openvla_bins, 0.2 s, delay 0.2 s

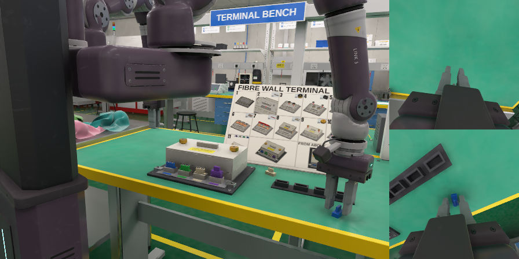R 319 168 602, -2 98 21, 67 17 -72, 26. L -171 -20 1155, -2 98 20, -47 17 -87, 19. Base. Camera 308, 2 -98 -21

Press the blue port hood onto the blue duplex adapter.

128 128 128 128 128 128 0 128 128 128 128 128 128 51 128 128 128
